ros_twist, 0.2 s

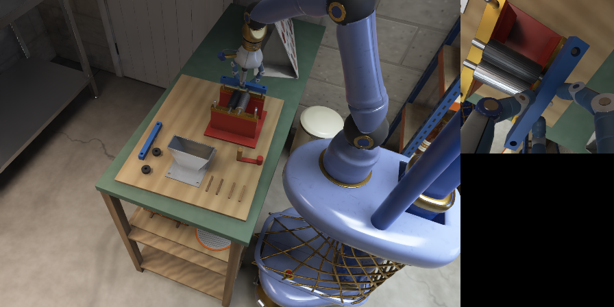R 453 -171 175, 7 -1 -100, 7 -100 1, 33, tips 0 -10 147, 26 18 147, -26 18 147. Base. Camera 217 706 938, 17 -59 -79, -93 -35 6

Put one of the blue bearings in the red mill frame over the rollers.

twist: {linear: {x: 0.000, y: 0.002, z: -0.026}, angular: {x: 0.00, y: 0.00, z: 0.00}}
gripper: {position: 0.018}
thumb: {thumb_x: 0.000, thumb_y: 0.000, thumb_z: 0.000}
index: {index_x: 0.000, index_y: 0.000, index_z: 0.000}
middle: {middle_x: 0.000, middle_y: 0.000, middle_z: 0.000}
cmd_vel: {linear: {x: 0.000, y: 0.000}, angular: {z: 0.00}}
